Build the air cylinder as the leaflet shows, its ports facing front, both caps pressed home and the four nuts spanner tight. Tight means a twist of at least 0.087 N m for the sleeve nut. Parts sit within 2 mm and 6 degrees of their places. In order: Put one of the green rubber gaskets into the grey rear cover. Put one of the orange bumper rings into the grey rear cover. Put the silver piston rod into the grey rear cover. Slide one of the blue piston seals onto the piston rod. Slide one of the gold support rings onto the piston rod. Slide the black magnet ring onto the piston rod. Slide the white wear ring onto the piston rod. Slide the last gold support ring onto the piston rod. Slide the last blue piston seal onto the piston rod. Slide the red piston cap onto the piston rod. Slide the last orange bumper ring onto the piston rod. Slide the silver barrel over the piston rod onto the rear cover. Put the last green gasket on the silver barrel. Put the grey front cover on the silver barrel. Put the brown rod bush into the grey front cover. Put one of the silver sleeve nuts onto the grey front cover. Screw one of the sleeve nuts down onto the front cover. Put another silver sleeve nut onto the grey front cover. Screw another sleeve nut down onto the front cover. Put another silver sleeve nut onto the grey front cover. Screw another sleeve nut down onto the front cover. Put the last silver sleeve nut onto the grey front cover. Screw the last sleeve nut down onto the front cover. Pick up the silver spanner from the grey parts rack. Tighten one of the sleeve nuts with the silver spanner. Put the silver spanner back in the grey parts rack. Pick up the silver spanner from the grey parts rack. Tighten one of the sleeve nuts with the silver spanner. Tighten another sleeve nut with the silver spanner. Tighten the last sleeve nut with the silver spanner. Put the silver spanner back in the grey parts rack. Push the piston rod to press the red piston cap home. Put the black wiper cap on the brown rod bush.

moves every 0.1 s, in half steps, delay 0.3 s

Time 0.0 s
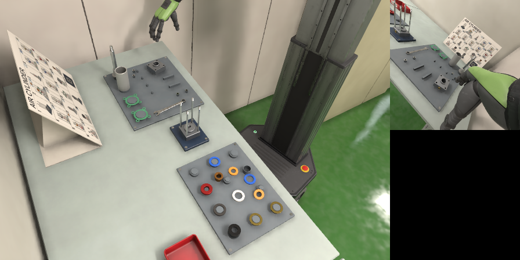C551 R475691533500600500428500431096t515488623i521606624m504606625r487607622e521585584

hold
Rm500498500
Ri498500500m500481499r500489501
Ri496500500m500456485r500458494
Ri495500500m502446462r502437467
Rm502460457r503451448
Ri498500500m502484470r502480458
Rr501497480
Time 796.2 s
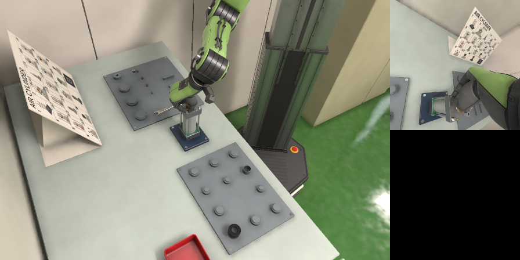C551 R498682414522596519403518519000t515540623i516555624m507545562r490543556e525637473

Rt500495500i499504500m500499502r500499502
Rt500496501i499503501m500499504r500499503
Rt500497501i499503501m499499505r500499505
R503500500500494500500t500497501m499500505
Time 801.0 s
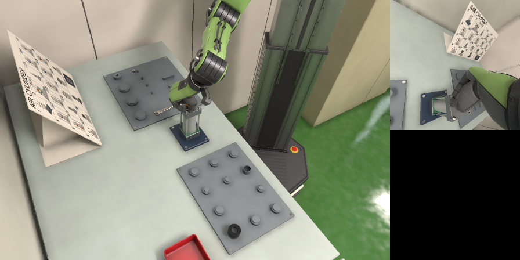C551 R498682414522596518404518523000t515537623i516557624m507544565r490542557e525637473

Rt500497501i499502501m500499505r500499505
Ri499503501m500500502
Rm500500502
hold
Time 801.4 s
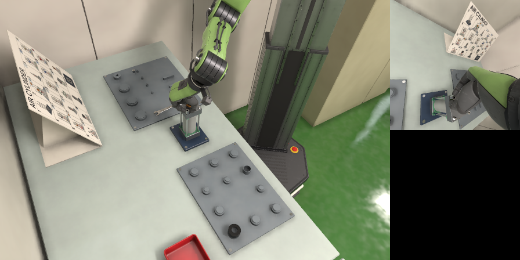C551 R498682414522596518404518523005t515532624i516560624m506543570r490541562e525637473

R500500500500494500500
R503498500499486499500r500500501
R501500499497476500500t500499500m500500501
R501500499499470499500r500500501
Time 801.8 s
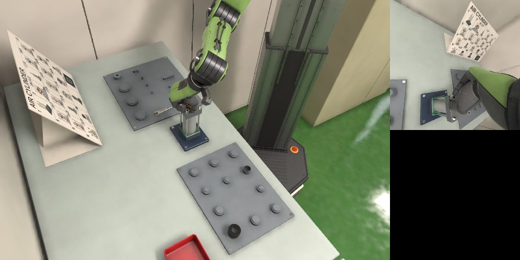C551 R498682414522596518404518523007t515531624i515563625m507543572r490540564e525637473

R501500499500466500500m500500501r500500501
R501498499500466500500m500500501r500500501
R501500499500466500500
R503500497501466501500
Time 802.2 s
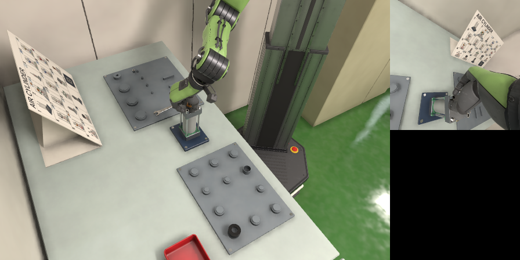C551 R498682414519596521402518505008t515530624i515563625m507543573r490540565e525637477

R504500498501466501500
R503500500501466501500i500501500
R503500500502466504500
R503500500503466503500
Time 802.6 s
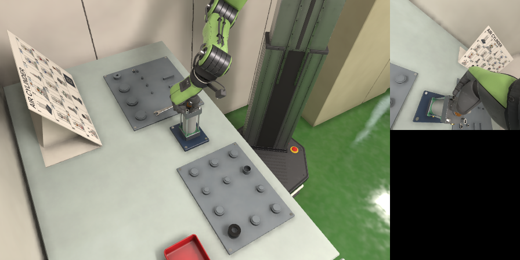C551 R498682414512596526404518480008t515530624i515563625m507543574r490540566e524638481

R504500498503468503500
R504500498503468503500t500502500i500498500
R503500497502472504500i500497499
R501502499503478503500t500501500i500499500
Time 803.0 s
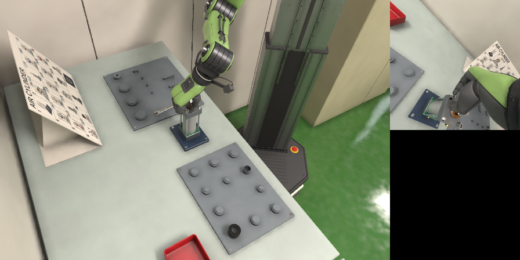C551 R498682415504595530411517458008t515530624i515564625m507543574r490540566e524638485

R501502501501488501500t500502499i500497499
Rt501507498i501493498m500500498r500500498
Rt501511497i502489497m500500497r500500497
Rt500507498i501492498m500500497r500500497
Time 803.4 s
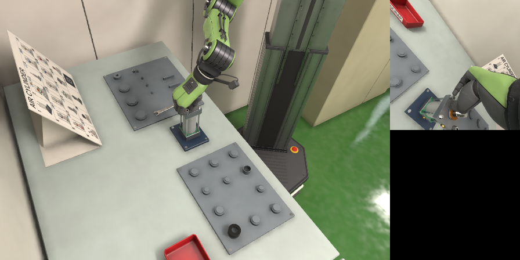C551 R498682414496595532420516442005t515532624i516562625m507543574r490540566e524638487

Rt501506498m500500497r500500497
Rt501507498i501492497m500500497r500500497
R500500500500506500500t501508498i502491497m500500497r500500497
R500500500499514499500m500500497r500501497
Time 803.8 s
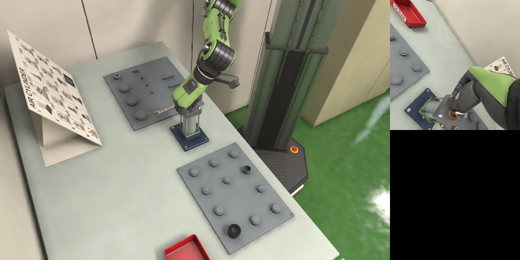C551 R498682414495595531420515442000t515536623i516558624m507543571r490540563e523638488

R500500500497522497500m500500497r500501497
R500500500497528497500t500509497i501491497m500500497
R500500500498532496500t501509497m500500497r500501498
R500500500498534496500m500501498
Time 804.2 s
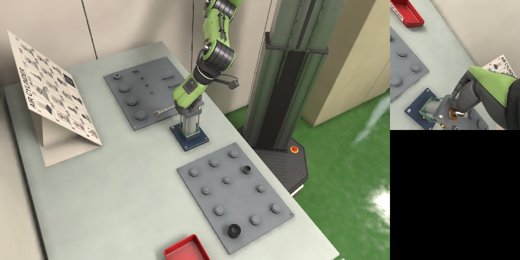C551 R498682414498595531417516447000t516537623i517558624m507543567r490541559e524638486

R499500501497534497500
R499500501497534497500
R499500501499534499500
R499500501499534499500
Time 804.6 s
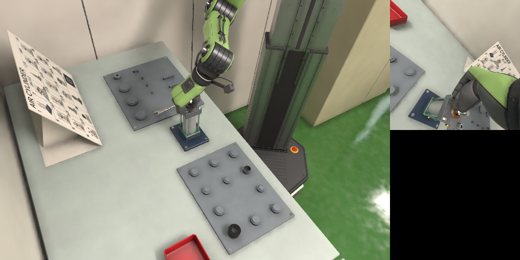C551 R498682414508596528407517467000t515537623i516558624m507544564r490542556e524638483

R499500501499534499500
R499500501500534500500
R499500501500534500500
R500500500501534499500m500501499r500501499
